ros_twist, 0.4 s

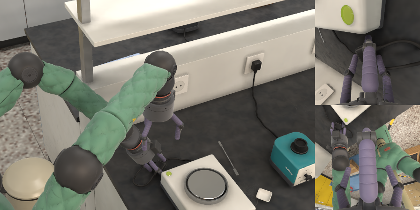R 495 11 337, 0 0 -100, 0 -100 0, 102. L 590 153 31, 51 -10 -85, -79 -45 -42, 53. Camera -19 -892 1351, 37 66 -65, 89 -46 4

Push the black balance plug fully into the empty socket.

right_twist: {linear: {x: 0.000, y: 0.000, z: 0.000}, angular: {x: 0.00, y: 0.00, z: 0.00}}
right_gripper: {position: 0.102}
left_twist: {linear: {x: 0.000, y: 0.000, z: 0.000}, angular: {x: 0.00, y: 0.00, z: 0.00}}
left_gripper: {position: 0.034}
